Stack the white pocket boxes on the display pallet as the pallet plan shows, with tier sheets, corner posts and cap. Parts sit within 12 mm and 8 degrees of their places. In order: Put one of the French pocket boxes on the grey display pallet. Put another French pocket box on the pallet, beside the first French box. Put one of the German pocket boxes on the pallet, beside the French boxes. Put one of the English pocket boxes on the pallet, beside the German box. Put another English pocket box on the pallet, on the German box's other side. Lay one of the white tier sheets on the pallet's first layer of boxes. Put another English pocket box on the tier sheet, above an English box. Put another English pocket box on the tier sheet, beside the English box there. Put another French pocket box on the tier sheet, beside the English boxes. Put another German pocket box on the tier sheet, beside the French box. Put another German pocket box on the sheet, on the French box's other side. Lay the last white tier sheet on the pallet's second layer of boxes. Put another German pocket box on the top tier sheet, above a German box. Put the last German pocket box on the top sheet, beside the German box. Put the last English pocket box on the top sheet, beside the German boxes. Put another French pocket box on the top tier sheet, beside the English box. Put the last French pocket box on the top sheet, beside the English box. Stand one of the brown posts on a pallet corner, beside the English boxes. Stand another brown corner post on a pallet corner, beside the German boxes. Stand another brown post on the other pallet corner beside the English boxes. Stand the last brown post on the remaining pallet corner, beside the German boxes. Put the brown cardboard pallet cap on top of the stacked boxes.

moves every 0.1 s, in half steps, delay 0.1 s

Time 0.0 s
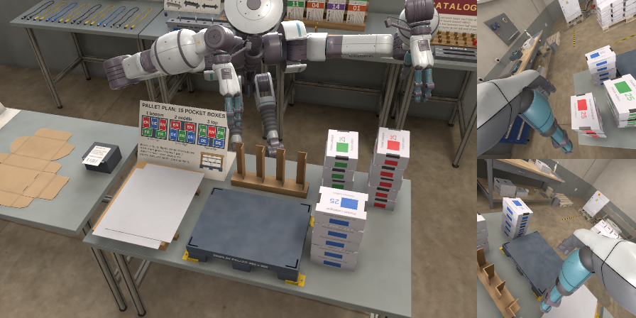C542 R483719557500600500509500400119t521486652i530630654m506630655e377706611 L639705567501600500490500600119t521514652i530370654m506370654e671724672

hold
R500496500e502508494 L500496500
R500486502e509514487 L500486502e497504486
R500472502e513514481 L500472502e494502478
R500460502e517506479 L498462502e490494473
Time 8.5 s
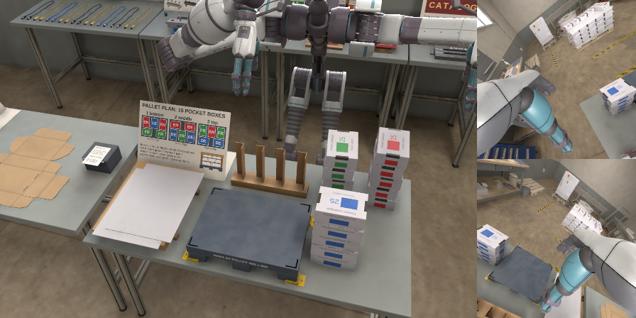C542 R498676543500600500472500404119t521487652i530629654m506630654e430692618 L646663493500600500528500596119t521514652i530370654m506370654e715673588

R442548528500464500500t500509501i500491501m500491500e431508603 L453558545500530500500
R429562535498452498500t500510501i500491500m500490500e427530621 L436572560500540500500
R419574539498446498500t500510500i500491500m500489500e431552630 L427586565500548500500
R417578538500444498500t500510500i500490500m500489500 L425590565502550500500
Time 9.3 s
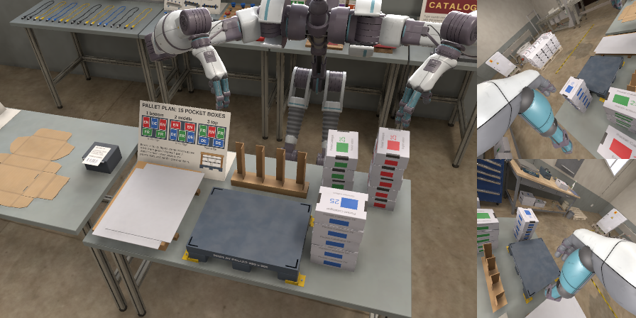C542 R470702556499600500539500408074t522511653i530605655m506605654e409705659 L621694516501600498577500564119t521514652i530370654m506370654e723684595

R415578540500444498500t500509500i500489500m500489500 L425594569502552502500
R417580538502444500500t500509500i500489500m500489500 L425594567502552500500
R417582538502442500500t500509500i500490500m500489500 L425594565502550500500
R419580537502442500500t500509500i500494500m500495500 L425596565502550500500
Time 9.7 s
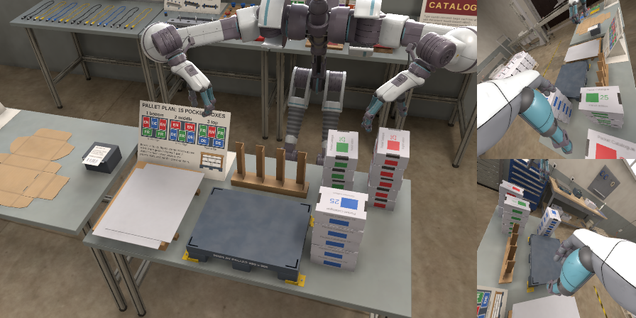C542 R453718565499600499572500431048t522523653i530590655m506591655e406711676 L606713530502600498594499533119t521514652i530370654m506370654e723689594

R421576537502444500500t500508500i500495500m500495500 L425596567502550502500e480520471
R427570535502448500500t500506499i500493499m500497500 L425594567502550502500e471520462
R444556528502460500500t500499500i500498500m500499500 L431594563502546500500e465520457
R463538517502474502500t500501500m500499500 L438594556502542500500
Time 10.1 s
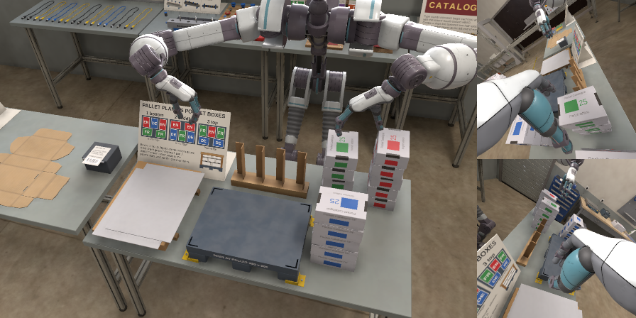C542 R440731571500600499591499459032t522531653i530583655m506585655e405715682 L593730542501600498600499503119t521514652i530370654m506370654e719693588

R481518509502486502500 L455580541502532500500
L472562526502520502500
L489534511
L498514506
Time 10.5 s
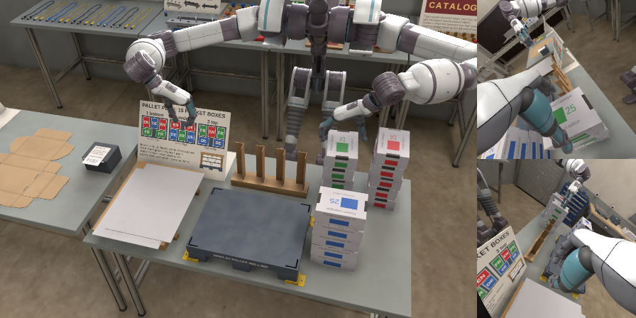C542 R434736574500600500596500471032t522532653i530583655m506584655e406716682 L583746551501600499598499480119t521514652i530370654m506370654e713698581

L500500502500500500500
R500502500
L498500498
hold
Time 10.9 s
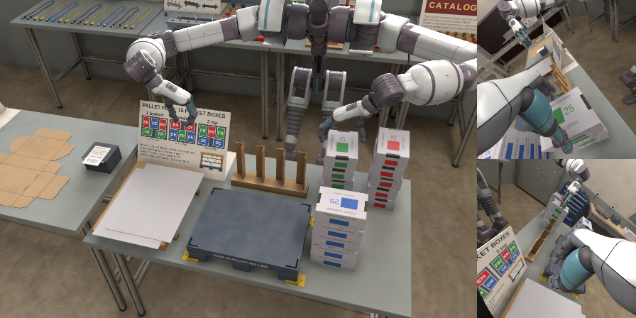C542 R435736574500600500596500471031t522532653i530583655m506584655e406716682 L583748552501600499598499479119t521514652i530370654m506370654e712699581

hold
hold
L504522498500496502500
L506542496502492502500
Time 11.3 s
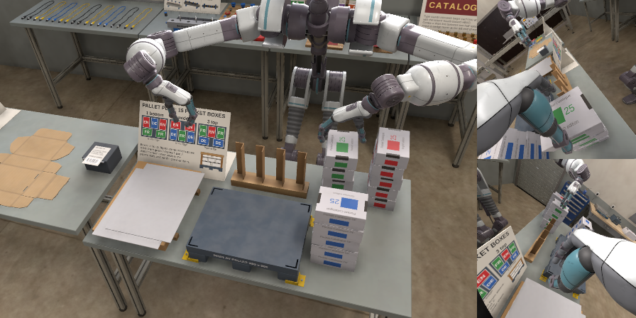C542 R435736574500600500596500471031t522532653i530583655m506584655e406716682 L583748552500600499598499479119t521514652i530370654m506370654e712699581

R500500500 L506550496502492500500
L504538498500496500500e504504504
L502522500
hold
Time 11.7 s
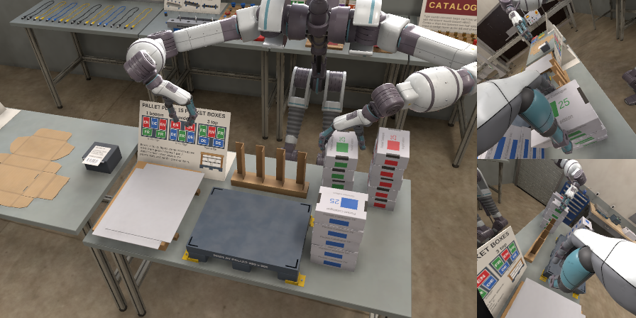C542 R435736574500600500596500471031t522532653i530583655m506584655e406716682 L584757551500600500599500483119t521514652i530370653m506370654e714702582

hold
hold
Lt500499501i500502501m500502500
Lt500496501i500501500m500505500
Lt500496501m500505500
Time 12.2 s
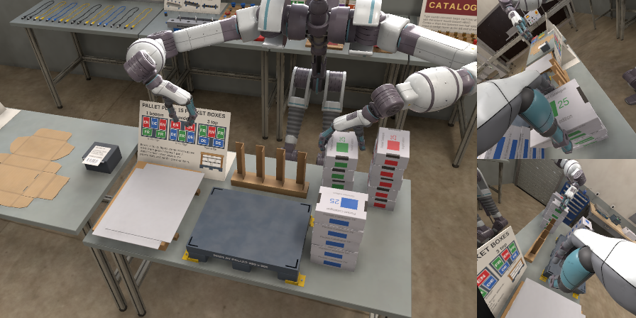C542 R435736574500600500596500471031t522532653i530583655m506584655e406716682 L584757551500600500599500483119t522513652i530370654m506371654e714701582

Lt500495501m500505500
Lt500498501m500505500
Lm500505500
Li500501500m500501500
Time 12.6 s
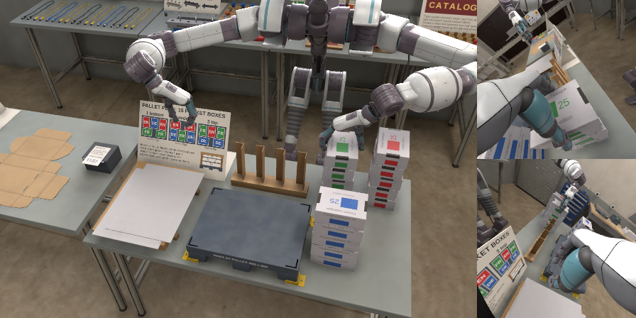C542 R435736574500600500596500471031t522532653i530583655m506584655e406716682 L583757551500600500599500483116t522511653i530371654m506377654e714701582

Lt500484503i500509502m500504500
Lt500470504i500517504m500508500
Lt501460503i499524505m500512500
hold
Lm500512500
hold
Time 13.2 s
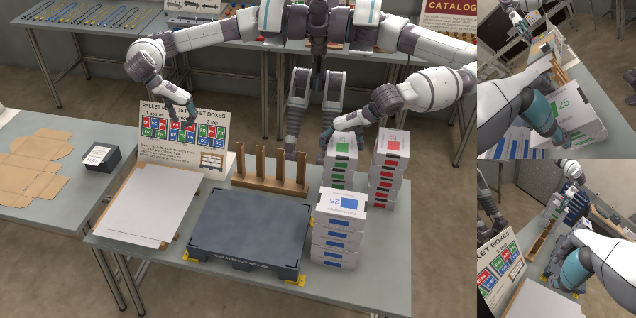C542 R435736574500600500596500471031t522532653i530583655m506584655e406716681 L583757551499600500599501483110t522507654i530374655m506378654e714701582

hold
Lt500482503i500511503m500506501
L500500500t500501500i500501500m500500501
Li500499500m500499500
L502500498t500499500
Lt500498501m500499500
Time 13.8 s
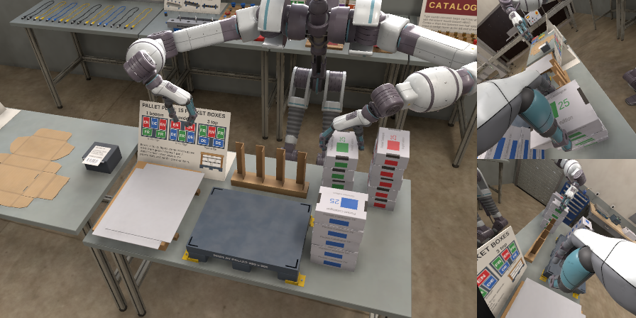C542 R435736574500600500596500471031t522532653i530583655m506584655e406716682 L583757551499600500599500483115t521511653i530373654m506377655e714701582

Lt500499500m500499500
Lt500503499m500495499
hold
L500502500500498500500m500498500
L500502500500496500500
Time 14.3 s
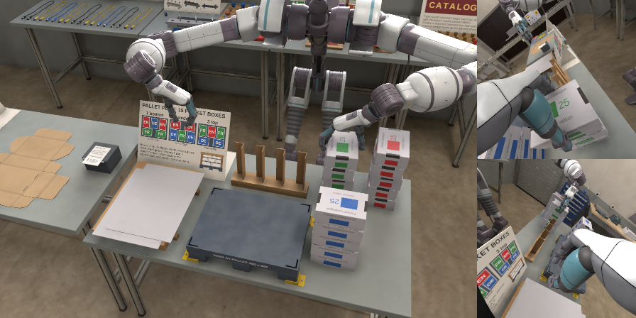C542 R435736574500600500596500471031t522532653i530583655m506584655e406716682 L583756551500600500599500483118t521511652i530372654m506374654e714701582

hold
hold
Lt500498501m500501500
Lt500492501i500499500m500504500
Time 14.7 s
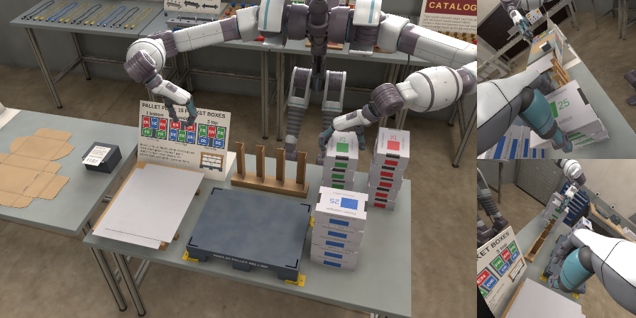C542 R435736574500600500596500471031t522532653i530583655m506584655e406716682 L583757551500600500599500485119t521513652i530373654m506373654e714701582

Lt500491501m500505500
Lt500499500m500506500
Lt500498501i500502501m500501501
Lt500484503i499511503m500505501
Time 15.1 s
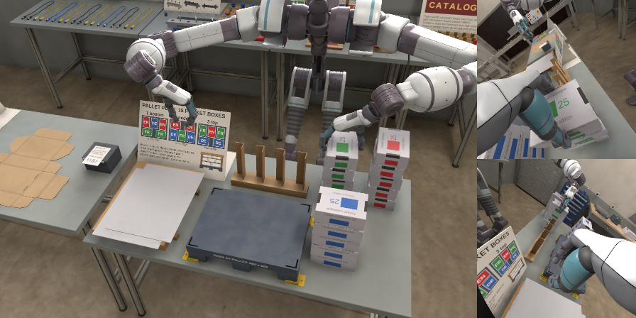C542 R435736574500600500596500471031t522532653i530583655m506584655e406716681 L584757551499600500599500485114t521508653i530371654m506376654e714701583

Lt501469503i499519505m500509501
Lt501460502i499524505m500513500
hold
hold
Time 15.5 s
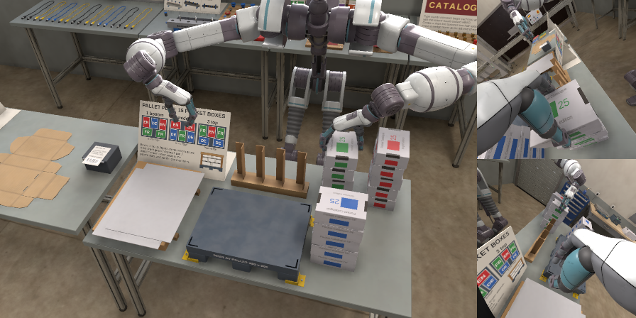C542 R435736574500600500596500471031t522532653i530583655m506584655e406716681 L583757551499600500599501485110t521506653i530375655m506377655e714701583

hold
Lt501474502i500516503m500509500
L500500500t500492501i500504501m500502500
Lt500501500i500499500m500499500
Li500498499
hold
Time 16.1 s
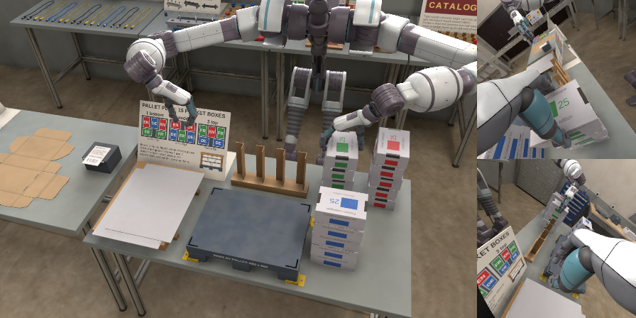C542 R435736574500600500596500471031t522532653i530583655m506584655e406716682 L583757551499600500599501485110t521506653i530374655m506376655e714701583

Lt500500501i500499500m500499500
Lt500502500m500496500
L498500500t500503499m500495500
L496502500500498500500m500497500
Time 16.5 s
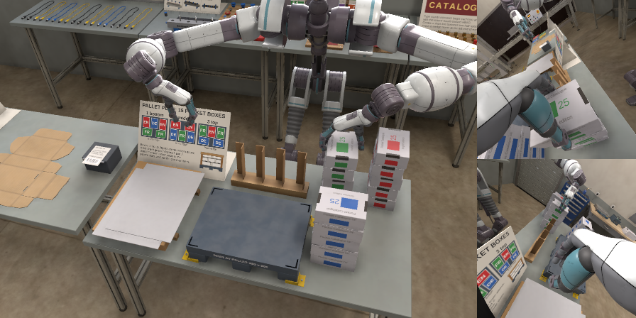C542 R435736574500600500596500471031t522532653i530583655m506584655e406716681 L583756551500600500599500485117t521510653i530372654m506374655e714701583

L496502500500496500500
hold
hold
Lt501498501
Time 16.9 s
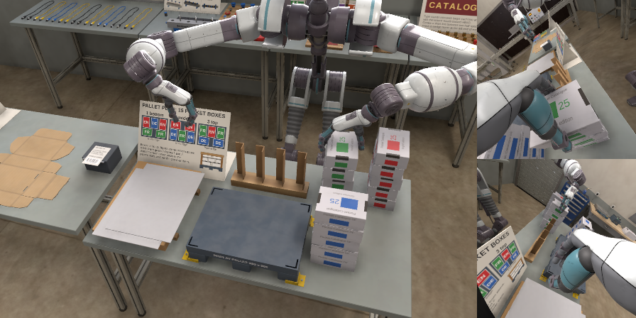C542 R435736574500600500596500471031t522532653i530583655m506584655e406716681 L583757551500600500599500487119t521512652i530372654m506371655e714701582

Lt501496502i500504501m500503500
Li500505500m500504499
Lt500497501i500504500m500504500
Lt500501500i500497500m500505500
